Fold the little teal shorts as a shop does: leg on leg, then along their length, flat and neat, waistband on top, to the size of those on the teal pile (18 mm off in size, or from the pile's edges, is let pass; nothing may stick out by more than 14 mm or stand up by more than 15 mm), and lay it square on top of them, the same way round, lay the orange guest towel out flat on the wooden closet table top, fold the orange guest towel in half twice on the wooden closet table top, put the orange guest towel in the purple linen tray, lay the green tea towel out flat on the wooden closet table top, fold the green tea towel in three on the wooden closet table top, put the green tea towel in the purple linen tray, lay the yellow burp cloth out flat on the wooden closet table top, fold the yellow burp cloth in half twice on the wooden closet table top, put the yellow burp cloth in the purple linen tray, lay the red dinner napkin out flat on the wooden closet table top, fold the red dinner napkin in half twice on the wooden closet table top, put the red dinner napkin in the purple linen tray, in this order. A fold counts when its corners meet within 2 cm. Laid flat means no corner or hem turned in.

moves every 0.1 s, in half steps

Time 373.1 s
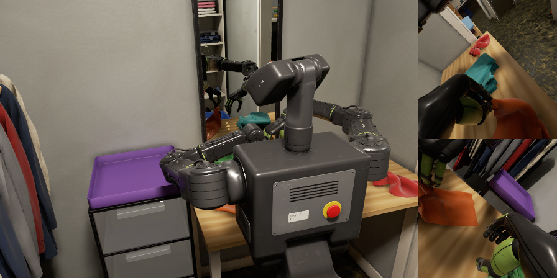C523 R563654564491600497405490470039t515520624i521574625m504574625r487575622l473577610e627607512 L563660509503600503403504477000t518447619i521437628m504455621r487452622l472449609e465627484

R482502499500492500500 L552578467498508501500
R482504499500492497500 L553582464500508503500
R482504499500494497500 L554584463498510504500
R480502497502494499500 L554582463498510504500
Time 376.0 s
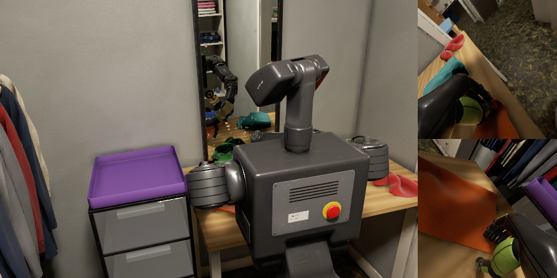C523 R529692550496600497422495438039t515520624i521574625m504574625r487575622l473577610e590626512 L581688498500600500401500487000t518447619i521436628m504455621r487452622l472449609e483643482

hold
R502506496i500500501
Rm500501501
hold
Rt501499501i500501500
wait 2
R499506496t501501500i500499500m500499500r500499500l500499500
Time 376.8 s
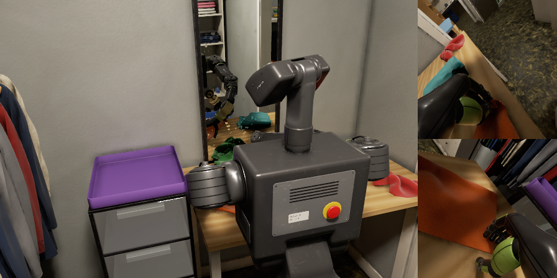C523 R529692550496600497422495438039t515520624i521574625m504574625r487575622l473577610e590626512 L581688497500600500401500487000t518447619i521436628m504455621r487452622l472449609e483643482

R498506494t501500500r500495500l500496500
R497506492t500505500i500497500m500499500r500493500l500494500
R496506491t501511498i500495499m500498499
R493506490t501518496i500493498m500497499l500497500
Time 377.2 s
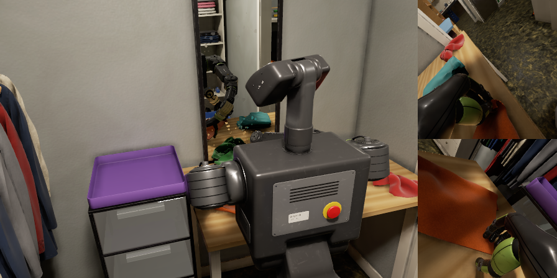C523 R528692549496600497422495438036t515521624i521571625m504572625r487569622l473572610e590626512 L581688497500600500401500487000t518447619i521436628m504455621r487452622l472449609e483643482

R492506489t501514497i500494499m500497500r500498500l500497500
R495504489t501510498i500494499m500497500
R497504492t501507499i500495500m500498501r500498500l500497500
R498504494t500507498i500495499m500498500r500497500l500497500
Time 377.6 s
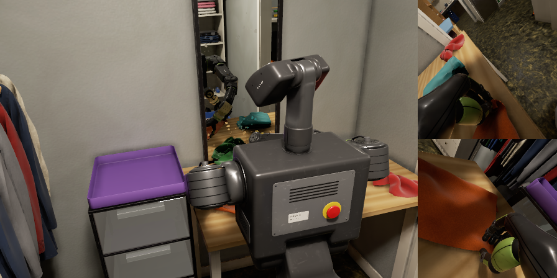C523 R527692548495600497422494438013t516537621i521564624m504566624r487567622l473569610e591626512 L581688497500600500401500487000t518447619i521436628m504455621r487452622l472449609e483643482

R498504494i500495499m500498500r500496500l500496500
R498504494t500505499i500495499m500498500r500496500l500496500
R496504495
R496504495m500499501
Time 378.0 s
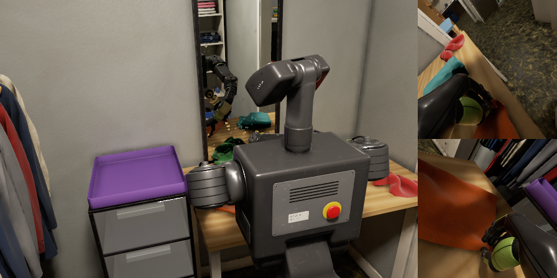C523 R526692548495600497422494438008t516539621i521561623m504563623r487562622l473564610e590626512 L581688497500600500401500487000t518447619i521436628m504455621r487452622l472449609e483643482

R498504494t501506499i499496500m500498501r500498500l500498500
hold
Rt501507498i500495499m500498500r500498500l500498500
R498506494t501508498i500494499m500497500r500497500l500498500
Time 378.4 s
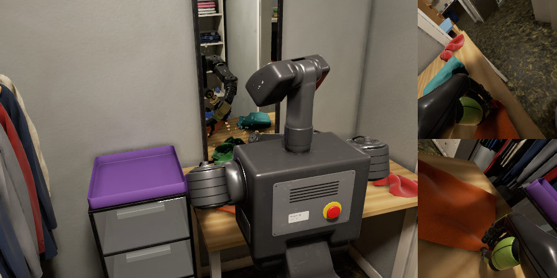C523 R526692547495600497422494438006t516539622i521560624m504561624r487560622l473562610e590626512 L581688497500600500401500487000t518447619i521436628m504455621r487452622l472449609e483643482

Rt501508497l500498500
Rt501509497
Rt501510497i500494499m500498500r500498500l500498500
R500506497
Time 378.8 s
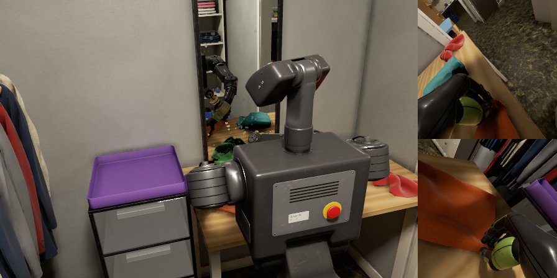C523 R525692547495600497422494438005t515539622i521558624m504560624r487557622l472559610e590626512 L581688497500600500401500487000t518447619i521436628m504455621r487452622l472449609e483643482

R500502497i500494498m500497499
R502496496t501511496i499493498r500499500l500498500
R503486498r500499500
R502476499e504482505
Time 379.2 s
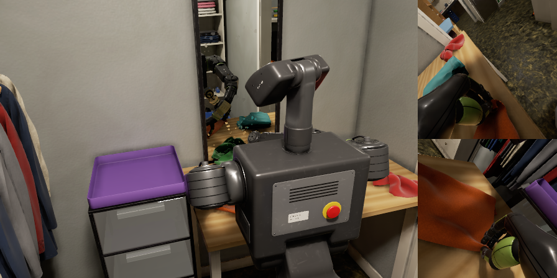C523 R526690547496600497422495438002t515541622i520557624m504559624r487556622l472557610e591626512 L581688498500600500401500487000t518447619i521436628m504455621r487452622l472449609e483643482

R500464497m500497500r500499500
R500458497
R502464496i500494498l500499500
R500472497500498500500t502511496i500493498m500497499r500499500
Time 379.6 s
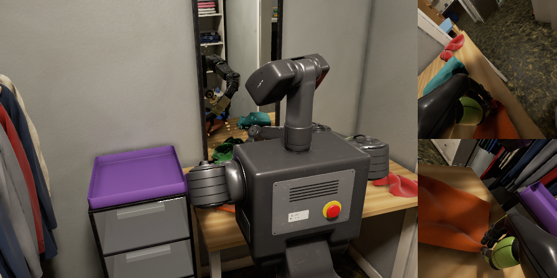C523 R526683547496600497422495438002t515540622i521557624m504558625r487555622l472557610e594621514 L581688497500600500401500487000t518447619i521436628m504455621r487452622l472449609e483643482

R499484498
hold
Rm500496499r500499500l500499500
Rt502512496
R500496497500502500500 L498498497
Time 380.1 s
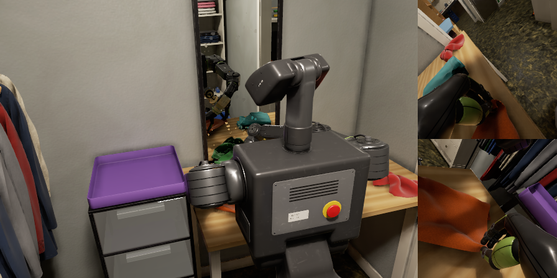C523 R526682547496600497422495437002t515540622i521557625m504558625r487554622l472556610e594620514 L581688498500600500401500487000t518447619i521436628m504455621r487452622l472449609e483643482

R498488501500504500500r500499500 L492486496
R496476505500508503500i500492497l500499500 L486472495500500497500
R491462509498512507500m501496498 L476456495
R488454511498514507500 L471446494500500497500
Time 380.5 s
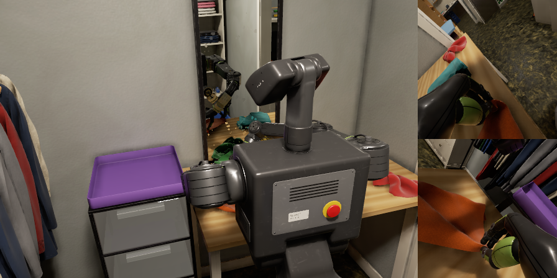C523 R525677549493600496419492442002t515541623i521557625m504558625r487553622l472555610e596619514 L579683497501600501401501487000t518447619i521436628m504455621r487452622l472449609e480641482

R485450513498516507500 L466440495500500497500e464468509
R485452511498518507500 L464440494500500497500
R485450511496518508500e508478504 L464440494500500497500
R488450511496516508500 L465440493500500497500
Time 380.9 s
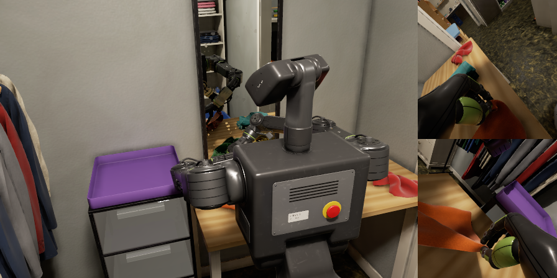C523 R521667552488599495413487453002t515541623i522557625m504558625r487553622l472555610e598615515 L571671496503600501401504487000t518447619i521436628m504455621r487452622l472449609e472635483

R487452509498516507500 L464442494500500497500
R488452507498518507500 L462444496499502496500
R489452508496518508500 L462444496
R490452510496516508500 L462444493499500498500
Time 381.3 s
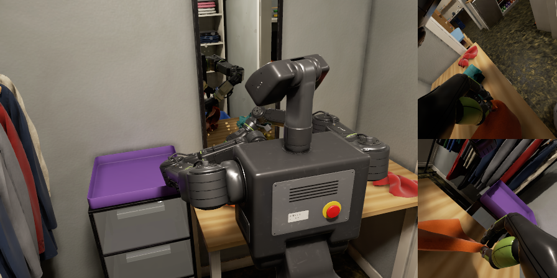C523 R519657554482598494408481465002t515541623i522557625m504558625r487553622l472555610e601611516 L563659495506600502401506487000t518447619i521436628m504455621r487452622l472449609e464630482

R487452509498516507500 L462444493500500497500
R486450508498518507500 L462446493500500497500
R486450505498516507500e506480501 L461448491500500497500
R486448505499516508500e507478502 L459448491499498496500
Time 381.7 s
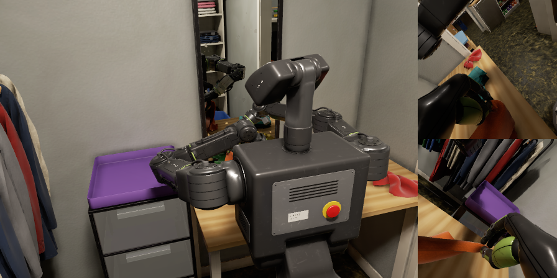C523 R516647556476597494406476477001t515541623i522557625m504558625r487553622l472555610e602608516 L555647494508600502401508487000t518447619i521436628m504455621r487452622l472449609e457624480

R486450505500514510500e508480501 L458446493501496494500
R489454505499514508500 L457448492501494494500
R488448504500514510500 L457446492501494494500
R488450504500514510500 L455450489501494494500
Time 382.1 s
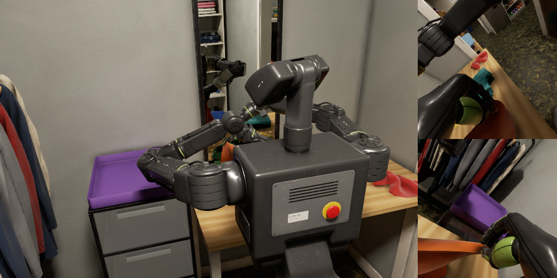C523 R512636558469595497406469487001t514541623i522557625m504558625r487553622l472555610e605603516 L546636493513599503402513483000t518447619i521436628m504455621r487452622l472449609e448620476

R487452502500514510500 L455450489500494493500
R487452502500514510500 L453452490500492493500
R487454502499512508500 L454452491501494494500
R487454502499512508500 L456452490501494494500
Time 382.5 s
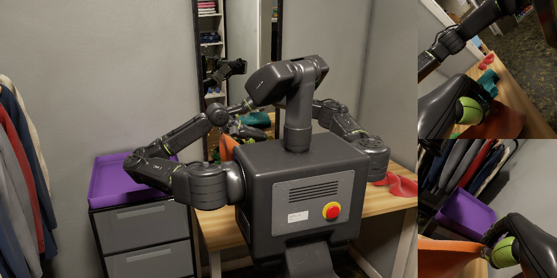C523 R509627559463593499407463496001t514541623i522557625m504558625r487553622l472555610e606600516 L536626491517598505404518478000t518447619i521436628m504455621r487452622l472449609e439617469

R487454502500514510500e503476500 L456452490501494494500
R487452502501514509500e503474498 L453452490501494494500
R486452501501514509500 L453452490502494493500
R486456498499514508500 L453456490501494494500
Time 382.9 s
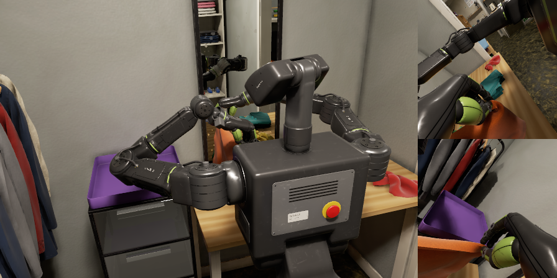C523 R506617560457590504410457506001t514541622i522557625m504558625r487553622l472555610e607596515 L526616489522597507406523474000t518447619i521436628m504455621r487452622l472449609e432614461

R490456500499512508500 L460462492501494494500
R494470499500508507500 L474474494499496496500
R500486500 L489486495
L499494498
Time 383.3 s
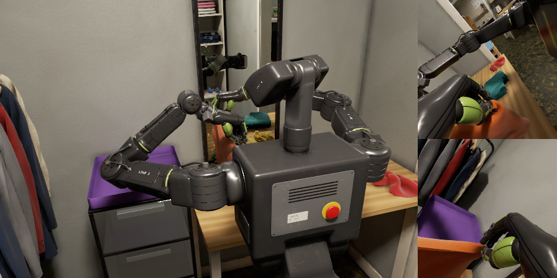C523 R503611561453588506413453511001t514541622i522557625m504558625r487553622l472555610e608593515 L519610488525597508408526471000t518447619i521436628m504455621r487452622l472449609e428612456

hold
hold
R502496496
hold
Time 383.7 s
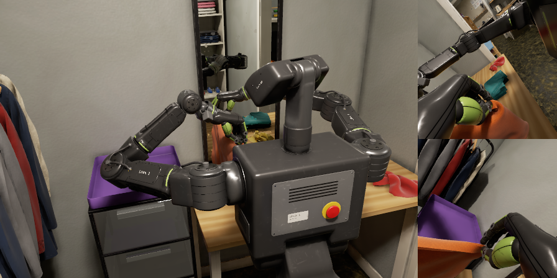C523 R504611561453588506413453511001t514541622i522557625m504558625r487553622l472555610e608593515 L519610489525597508408526471000t518447619i521436628m504455621r487452622l472449609e428612456

L505498496
hold
hold
hold
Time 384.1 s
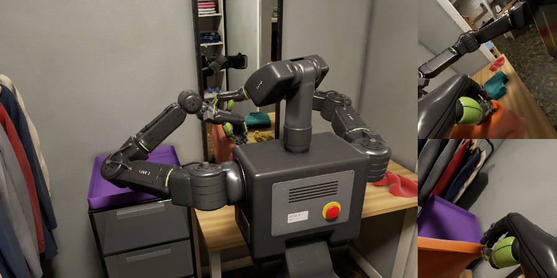C523 R504611561453588506413453511001t514541622i522557625m504558625r487553622l472555610e608593515 L520610488525597508408526471000t518447619i521436628m504455621r487452622l472449609e428612456

hold
hold
hold
hold
